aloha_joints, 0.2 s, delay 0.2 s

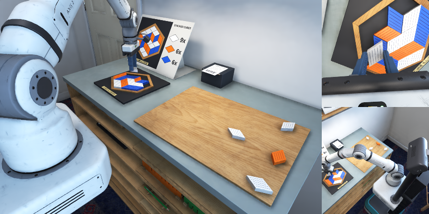R joints -37 54 75 0 52 95, 582 399 77, -1 0 -100, -84 -54 1, 33. Torso joints 530. Base. Camera 35 -431 466, 55 63 -54, 74 -67 -2
[-0.652, 0.947, 1.302, 0.002, 0.901, 1.653, 0.30, 0.530, 0.000, 0.000, 0.000]

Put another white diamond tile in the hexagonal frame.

[-0.695, 1.026, 1.185, -0.001, 0.930, 1.748, 0.28, 0.530, 0.000, 0.000, 0.000]
